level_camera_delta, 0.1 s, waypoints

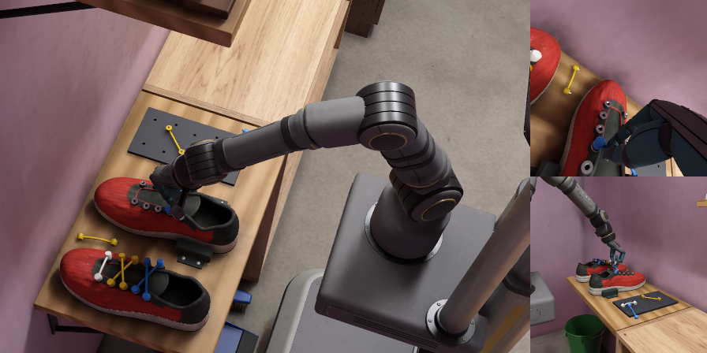R -18 1409 844, 18 98 -6, -76 17 62, 0, tips 12 33 105, 14 45 106, 6 37 55. Base. Camera 1515, 9 84 54, 99 -11 0

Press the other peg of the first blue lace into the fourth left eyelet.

R502500500500500500501t501509496i502490496m500500500 B500500500
